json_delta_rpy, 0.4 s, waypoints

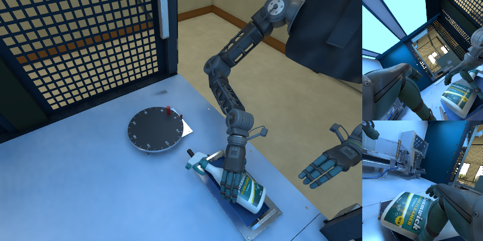R 620 -10 947, 27 42 -87, 92 16 36, 96, tips 16 -29 113, 21 122 113, 3 123 115, -13 123 111. L 521 132 1059, 66 -24 -71, -66 24 -71, 96, tips 15 12 123, 21 -106 124, 4 -106 125, -13 -107 122. Base. Camera 946 10 1610, -49 -41 -77, -65 76 0

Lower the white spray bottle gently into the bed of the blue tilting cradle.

{"right": {"position": {"x": -1.1, "y": -11.6, "z": 2.0}, "rotation": {"roll": 0.5, "pitch": -6.5, "yaw": 0.7}, "thumb": {"thumb_x": -0.6, "thumb_y": -0.4, "thumb_z": -0.2}, "index": {"index_x": -0.6, "index_y": 0.2, "index_z": 0.4}, "middle": {"middle_x": 0.1, "middle_y": 0.1, "middle_z": -0.1}, "ring": {"ring_x": 0.1, "ring_y": 0.3, "ring_z": -0.2}}, "left": {"position": {"x": -0.1, "y": -0.1, "z": 0.2}, "thumb": {"thumb_x": 0.0, "thumb_y": -0.1, "thumb_z": 0.0}}}
